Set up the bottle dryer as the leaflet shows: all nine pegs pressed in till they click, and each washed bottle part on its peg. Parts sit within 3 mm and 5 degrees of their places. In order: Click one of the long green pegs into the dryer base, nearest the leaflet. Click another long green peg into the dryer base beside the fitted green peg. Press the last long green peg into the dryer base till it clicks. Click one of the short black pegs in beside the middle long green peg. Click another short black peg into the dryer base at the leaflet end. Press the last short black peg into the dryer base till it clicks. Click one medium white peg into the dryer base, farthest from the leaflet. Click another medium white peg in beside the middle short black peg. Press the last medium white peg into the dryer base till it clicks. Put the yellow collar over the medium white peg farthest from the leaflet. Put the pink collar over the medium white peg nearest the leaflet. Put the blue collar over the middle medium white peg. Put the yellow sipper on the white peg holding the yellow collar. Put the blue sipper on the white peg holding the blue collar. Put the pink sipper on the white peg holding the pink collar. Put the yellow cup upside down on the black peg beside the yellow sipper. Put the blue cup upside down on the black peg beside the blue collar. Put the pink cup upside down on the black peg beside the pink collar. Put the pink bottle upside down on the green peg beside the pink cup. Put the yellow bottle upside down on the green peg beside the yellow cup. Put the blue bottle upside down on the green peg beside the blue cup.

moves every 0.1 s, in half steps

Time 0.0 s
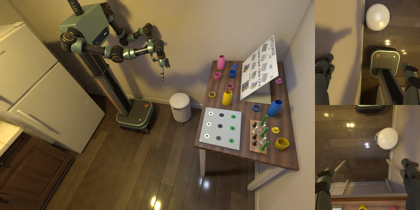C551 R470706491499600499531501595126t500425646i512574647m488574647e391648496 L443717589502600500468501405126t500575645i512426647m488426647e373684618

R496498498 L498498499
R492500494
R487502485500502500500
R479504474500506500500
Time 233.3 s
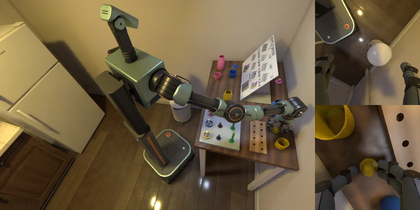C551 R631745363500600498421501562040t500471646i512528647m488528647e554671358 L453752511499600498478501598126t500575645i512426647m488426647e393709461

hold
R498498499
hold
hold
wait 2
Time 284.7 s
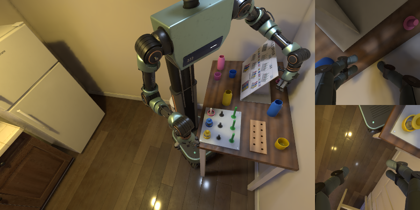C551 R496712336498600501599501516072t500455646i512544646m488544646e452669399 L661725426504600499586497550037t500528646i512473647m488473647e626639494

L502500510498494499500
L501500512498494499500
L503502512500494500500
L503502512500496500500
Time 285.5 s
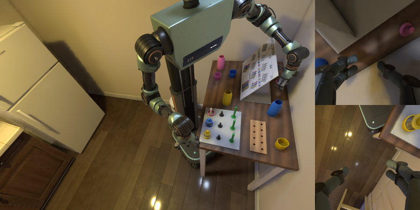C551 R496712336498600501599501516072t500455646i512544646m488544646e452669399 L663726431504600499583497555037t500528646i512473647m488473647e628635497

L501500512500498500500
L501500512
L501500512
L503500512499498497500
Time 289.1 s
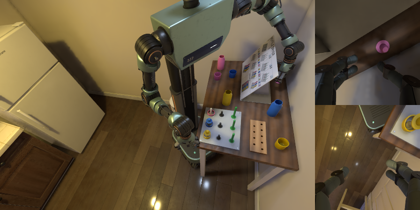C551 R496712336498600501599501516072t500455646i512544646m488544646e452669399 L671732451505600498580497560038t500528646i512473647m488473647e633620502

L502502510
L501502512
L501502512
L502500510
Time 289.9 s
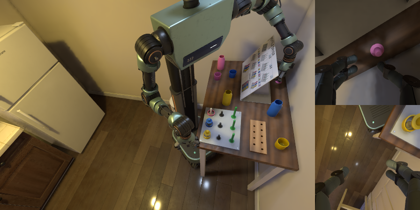C551 R496712336498600501599501516072t500455646i512544646m488544646e452669399 L673733455505600498580497560039t500528646i512473647m488473647e633620502

L502502510
L502502510
L502500510
L501500512501502498500
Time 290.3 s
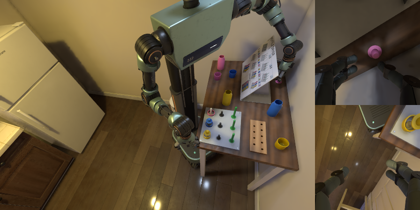C551 R496712336498600501599501516072t500455646i512544646m488544646e452669399 L674734457505600498580497560039t500529646i512473647m488472647e633620502

L504502511
L501502507
L498498504
hold
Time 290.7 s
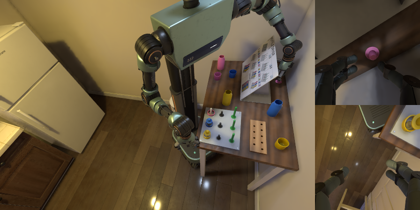C551 R496712336498600501599501516072t500455646i512544646m488544646e452669399 L674735459505600498581497559039t500529646i512473647m488472647e633620503

hold
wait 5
L497498501
L498500504
L502502505500498500500
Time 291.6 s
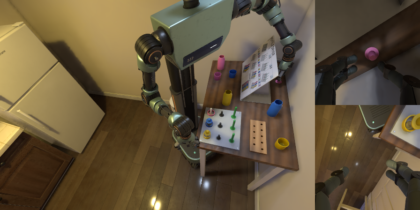C551 R496712336498600501599501516072t500455646i512544646m488544646e452669399 L674735459505600498581497559039t500529646i512473647m488472647e633620503

L504504506
L504504506499498502500
L504504506499498502500
L504506506500498500500
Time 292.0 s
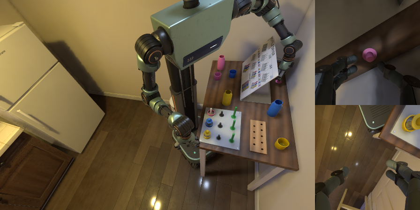C551 R497712336498600501599501516072t500455646i512544646m488544646e452669399 L676737461504600498580498561039t500529646i512473647m488472647e632622502

L504506506500498500500
L504506506
L503506504500498500500
L502508505
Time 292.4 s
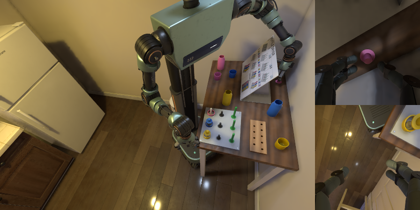C551 R496712336498600501599501516072t500455646i512544646m488544646e452669399 L677739462504600498579498562039t500529646i512473647m488472647e630626502

L501508503
L499508502
L499508502
L500508500
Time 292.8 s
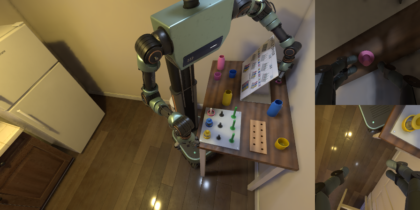C551 R496712336498600501599501516072t500455646i512544646m488544646e452669399 L678741462504600498579498562039t500529646i512473647m488472647e628629501

L497510501
L497510501
L500508500
L497508501
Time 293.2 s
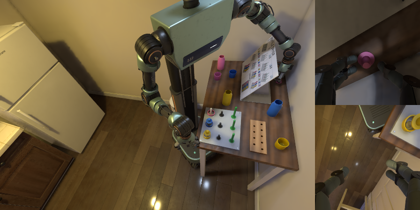C551 R496712336498600501599501516072t500455646i512544646m488544646e452669399 L678743462504600498579498562039t500529646i512473647m488472647e627632500

L497508501
L498508499
L498508499
hold
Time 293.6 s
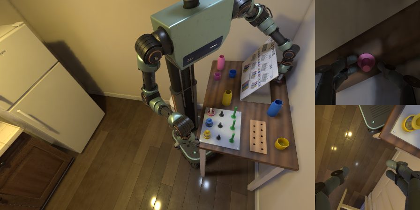C551 R496712336498600501599501516072t500455646i512544646m488544646e452669399 L678745462504600498579498562039t500529646i512473647m488472647e625635499

hold
Lt500499500i500501500m500502500
Lt500494500i500505500m500506500
hold
Lt500494500i500505500m500506500
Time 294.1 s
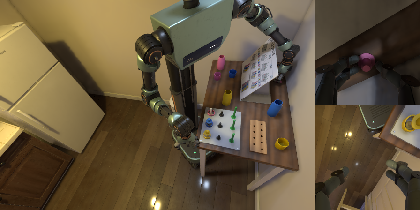C551 R496712336498600501599501516072t500455646i512544646m488544646e452669399 L678746462504600498579498562030t500524646i512477647m488477647e625635499

L497498501t500494500i500505500m500506500
Lt500494500i500505500m500506500
Lt500494500i500505500m500506500
Lt500494500i500505500m500506500
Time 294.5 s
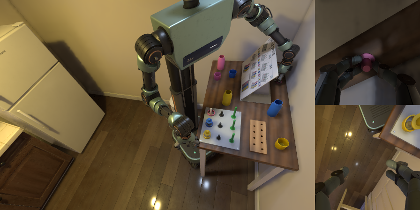C551 R496712336498600501599501516072t500455646i512544646m488544646e452669399 L678746462504600498579498562017t500517646i512482647m488483647e625635499

Lt500494500i500505500m500506500
Lt500500499i500505500m500501499
Li500505500
Li500506500
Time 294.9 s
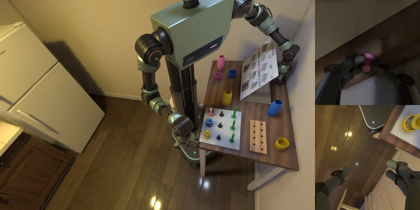C551 R496712336498600501599501516072t500455646i512544646m488544646e452669399 L678746462504600498579498562015t500517646i512487647m488484647e625635499

Lt500498499i500501499m500502499
Lt500493498i500502498m500505498
Lt500490497i500504498m500507498
Lt500492497
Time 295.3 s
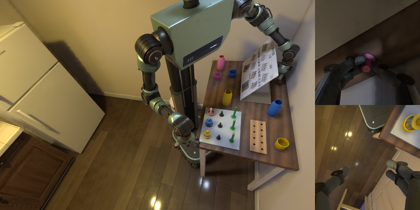C551 R496712336498600501599501516072t500455646i512544646m488544646e452669399 L678746462504600498579498562012t500515645i512488646m488484647e625635499

Li500505498m500507498
Lm500508498
Lt500493498i500506498
Lt500492497
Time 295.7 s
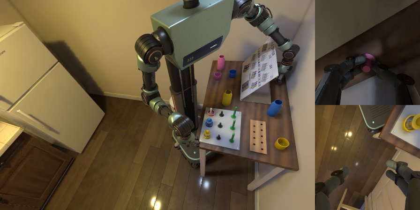C551 R496712336498600501599501516072t500455646i512544646m488544646e452669399 L678746462504600498579498562012t500516645i512488646m488485647e625635499

L498494499m500508497
L496490498t500491497
L496486500
L496480500
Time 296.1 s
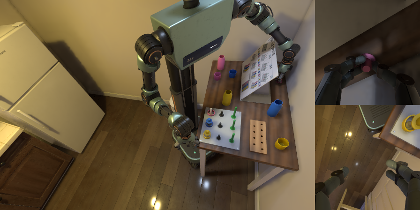C551 R496712336498600501599501516072t500455646i512544646m488544646e452669399 L677744462504600498579498562012t500515645i512488646m488485647e626634500

L491476496502502501500
L491472491503504499500i500506498m500509497
L488472488
L486474482
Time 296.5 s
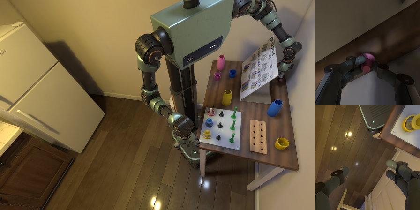C551 R496712336498600501599501516072t500455646i512544646m488544646e452669399 L676738459505600499580497560012t500515645i512488646m488485647e629627502

L485478481498502499500t500490496
L483478481
L484480477i500507497
L488482474m500510496
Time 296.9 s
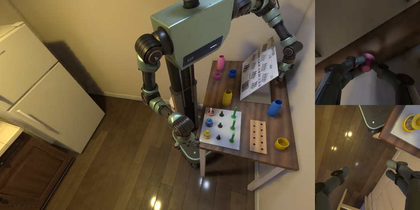C551 R496712336498600501599501516072t500455646i512544646m488544646e452669399 L673734455505600499580497560011t500515645i512489646m488485647e632623502

L488484474
L486486473
L484488472
L484488472
